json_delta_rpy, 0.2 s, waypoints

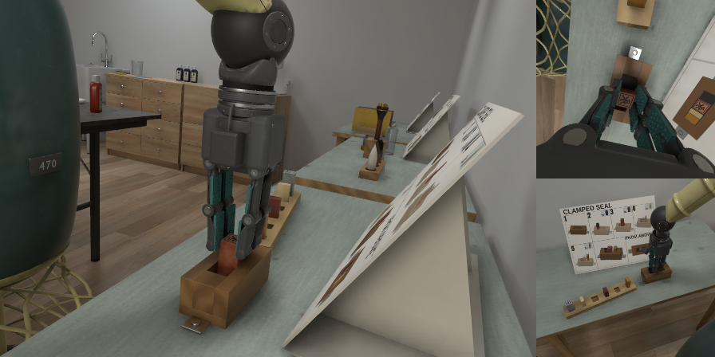R 543 -50 81, 1 0 -100, 100 -6 1, 25. Camera 698 -461 274, -27 92 -26, 94 31 11

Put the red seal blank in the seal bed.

{"arm": {"position": {"x": -0.8, "y": 0.3, "z": -1.2}, "grip": 0.36}}
